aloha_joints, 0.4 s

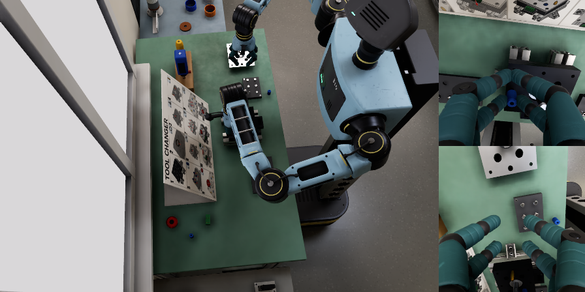R joints 92 82 -98 134 86 -86 -119, 348 -283 1000, 0 0 -100, -99 16 0, 26, tips 19 -21 131, 19 21 131, -19 21 131, -19 -21 131. L joints 73 18 -80 99 -106 97 -5, 417 2 974, -1 1 -100, 11 -99 -1, 0, tips 19 5 130, 19 -6 131, -19 -12 131, -19 12 131. Torso joints 758. Base. Camera 482 577 2106, -1 -41 -91, -100 8 -2
[1.266, 0.308, -1.403, 1.721, -1.847, 1.691, -0.086, 0.00, 0.019, 0.005, 0.130, 0.019, -0.006, 0.131, -0.019, -0.012, 0.131, -0.019, 0.012, 0.131, 1.612, 1.432, -1.705, 2.338, 1.507, -1.496, -2.077, 0.23, 0.019, -0.021, 0.131, 0.019, 0.021, 0.131, -0.019, 0.021, 0.131, -0.019, -0.021, 0.131, 0.758, 0.000, 0.000, 0.000]

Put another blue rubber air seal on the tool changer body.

[1.234, 0.223, -1.449, 1.634, -1.898, 1.632, -0.093, 0.00, 0.019, -0.003, 0.127, 0.019, 0.006, 0.125, -0.019, 0.003, 0.125, -0.019, -0.003, 0.125, 1.612, 1.431, -1.705, 2.338, 1.507, -1.496, -2.076, 0.23, 0.019, -0.021, 0.132, 0.019, 0.022, 0.131, -0.019, 0.021, 0.131, -0.019, -0.020, 0.131, 0.758, 0.000, 0.000, 0.000]
